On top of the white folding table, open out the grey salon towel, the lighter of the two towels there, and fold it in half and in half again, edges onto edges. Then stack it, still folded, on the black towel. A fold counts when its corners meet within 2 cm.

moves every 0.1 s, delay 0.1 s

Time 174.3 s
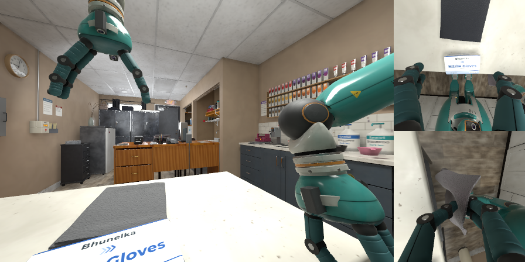C500 R550552289510596472532471410000t500490646i512505647m488510648e609462292 L454480316500600500594500533126t500575645i512426647m488426647e416445255 E480500

R492511521504500501500e490503508
R492508522505500502500e490501507
R491504524506500502500
R491502524507500502500
R491500525507500503500
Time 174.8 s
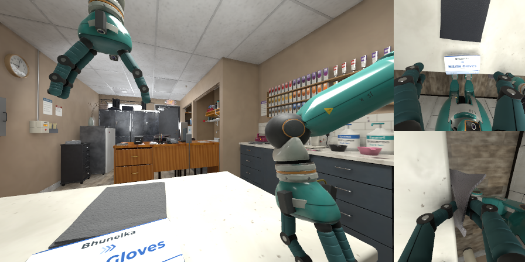C500 R546557300508598480533478408000t500490646i512505647m488510648e604464296 L454480316500600500594500533126t500575645i512426647m488426647e416445255 E480500

R491500526507499503500
R489501530507499503500
R490503527506500502500
R491501525505500502500
R492501525505500502500
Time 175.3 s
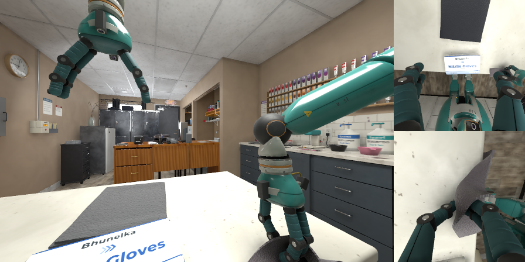C499 R542557316504599491534490407001t500489647i512506647m488509647e602465300 L454480317500600500594500533126t500575645i512426647m488426647e417445256 E480500

R492501525504500501500
R491501525504500501500e489500506
R492502521504500501500
R494501516503500501500
R496501512502500501500
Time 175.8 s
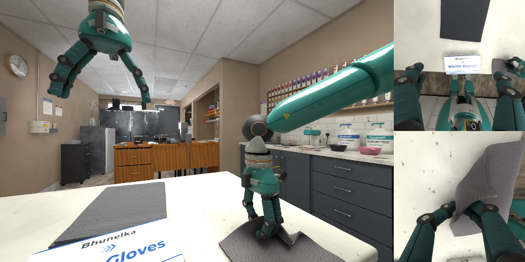C499 R537557329501600498534497406001t500489647i512506647m488509647e597465303 L454480317500600500594500533126t500575645i512426647m488426647e417445256 E480500

R498502509
R499502505
R499502501501500500500
hold
hold
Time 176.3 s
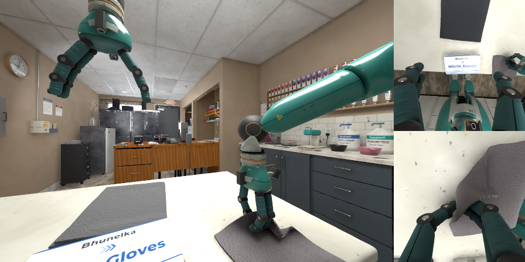C499 R536557333501600500534500406001t500489647i512506647m488509647e595466304 L454480317500600500594500533126t500575645i512426647m488426647e417444256 E480500

hold
hold
R501501499
hold
hold
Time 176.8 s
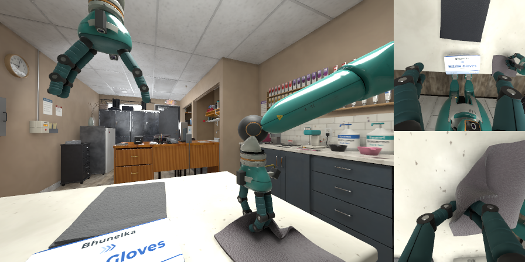C499 R536557333500600500535500406001t500489647i512506647m488509647e595466304 L454480317500600500594500533126t500575645i512426647m488426647e417444256 E480500

hold
hold
hold
hold
hold
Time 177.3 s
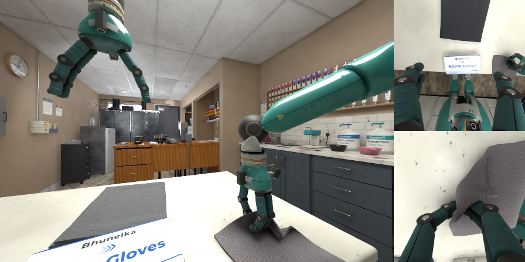C499 R536557333500600500535500406001t500489647i512506647m488509647e595466304 L454480317500600500594500533126t500575645i512426647m488426647e417444256 E480500

hold
hold
hold
hold
hold
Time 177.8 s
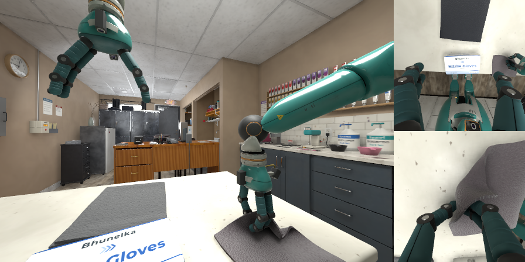C499 R536557333500600500535500406001t500489647i512506647m488509647e595466304 L454480317500600500594500533126t500575645i512426647m488426647e417444256 E480500

hold
hold
hold
hold
hold
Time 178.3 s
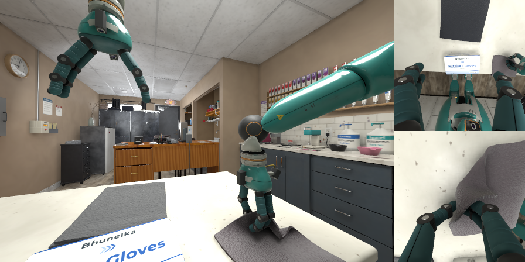C499 R536557333500600500535500406001t500489647i512506647m488509647e595466304 L454480317500600500594500533126t500575645i512426647m488426647e417444256 E480500

hold
hold
hold
hold
hold
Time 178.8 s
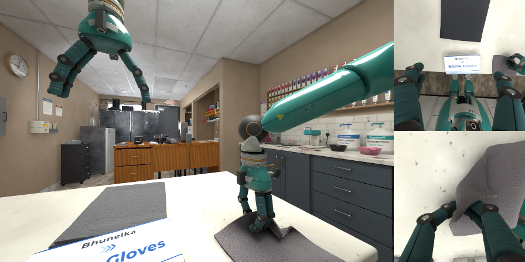C499 R536557333500600500535500406001t500489647i512506647m488509647e595466304 L454480317500600500594500533126t500575645i512426647m488426647e417444256 E480500

hold
hold
hold
hold
hold
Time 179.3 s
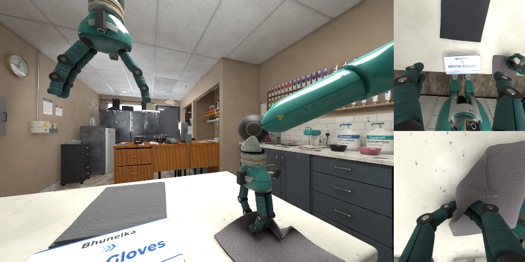C499 R536557333500600500535500406001t500489647i512506647m488509647e595466304 L454480317500600500594500533126t500575645i512426647m488426647e417444256 E480500

hold
hold
hold
hold
hold
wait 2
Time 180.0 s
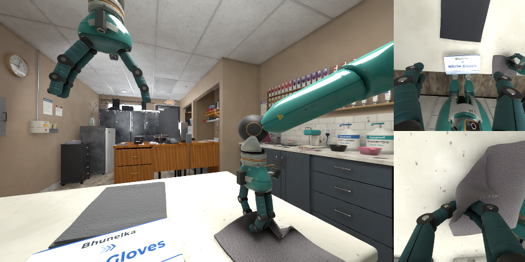C499 R536557333500600500535500406001t500489647i512506647m488509647e595466304 L454480317500600500594500533126t500575645i512426647m488426647e417444256 E480500

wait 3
R499501505496500499500
R497500512491501497500
R495499517487501495500
R494498521485499495500
R493498523485496495500
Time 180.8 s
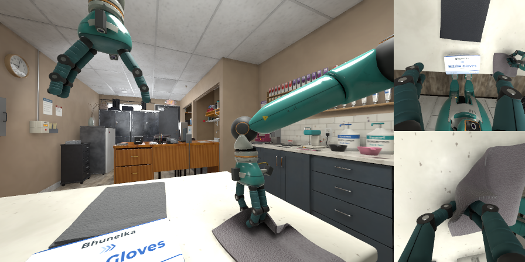C499 R535557338505599489533488407001t500489647i512506647m488509647e588469307 L454480317499600500594500533126t500575645i512426647m488426647e416444256 E480500

R492498523486494495500
R493498521489494495500
R495499517491495496500
R497500512494496497500
R497500508496497498500
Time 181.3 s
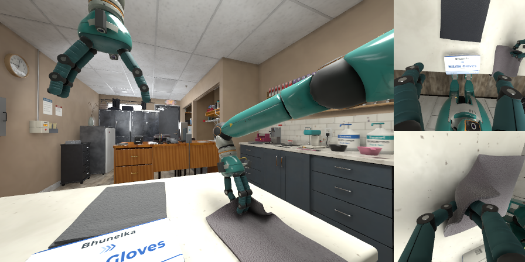C499 R531555349515593466540463416001t500489647i512506647m488509647e565479312 L454480317499600501594500533126t500575645i512426647m488426647e417444256 E480500

hold
hold
hold
R500500501
hold
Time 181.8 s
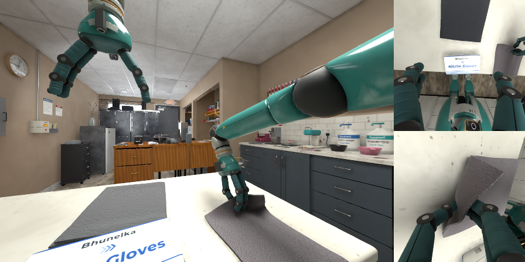C499 R531555351518591464541459418001t500490647i512506647m488509647e558482312 L454480317499600501594500533126t500575645i512426647m488426647e417444256 E480500

hold
hold
hold
hold
R500499501 L500502500
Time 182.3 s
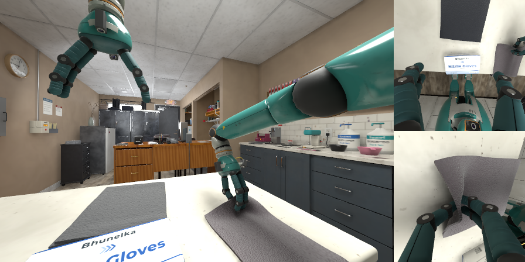C499 R531555351518591464541460418001t500490647i512506647m488509647e558482312 L454480317499600500594500533126t500575645i512426647m488426647e417444256 E480500

R500498501e503498503 L500506501e498506503
Re507497506 L499509502499500500500e495511506
R500500500e511498508 L499513502e493516509
Re514498509 L499512501e491517509
R500496501e514500510 L500513500500500500500e491519509
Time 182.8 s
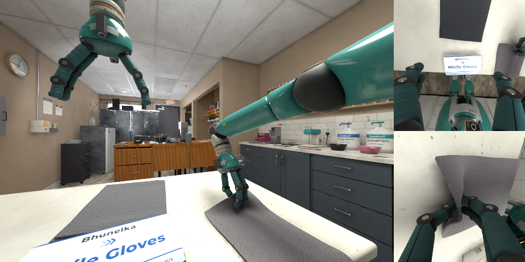C499 R530553351518591464541459418001t500490647i512506647m488509647e561479314 L454482318500600499594501533126t500575645i512426647m488426647e415447259 E480500

R500497501e514503510 L501516499e491522510
Re513505509 L500516500e491523510
Re512507508 L500517500e492525510
Re511509507 L501517499e493526509
Re510511506 L500519499e494527509
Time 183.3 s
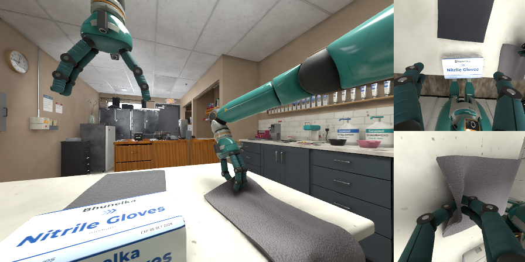C500 R531540351518591464541460418001t500490647i512506647m488509647e568469319 L454479318500600499594500533126t500575645i512426647m488426647e410447264 E480500

Re508512505 L500519500e495527508
R500499501e506512504 L500519499e496526507
Re505513503 L500519499e497526507
Re505514503 L501519499e498526507
R500500500e504513502 L501517500e498524505
